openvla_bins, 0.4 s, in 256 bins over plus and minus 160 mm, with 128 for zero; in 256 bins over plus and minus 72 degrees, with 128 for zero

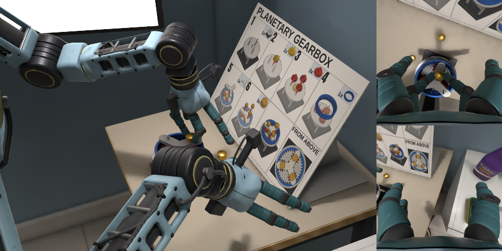R 129 114 841, 61 24 75, 63 43 -65, 112, tips 19 -74 127, 19 75 127, -19 74 127, -19 -74 127. L 19 10 1085, 19 73 65, 63 42 -65, 112, tips 19 87 119, 19 -58 130, -19 -15 130, -19 16 130. Base. Camera 763, -7 -80 -59

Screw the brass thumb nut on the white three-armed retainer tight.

128 128 128 128 128 128 255 128 128 128 128 128 128 128 128 128 128 128 128 131 133 121 134 186 171 255 128 128 128 128 128 128 128 128 128 128 128 128 128 128 128
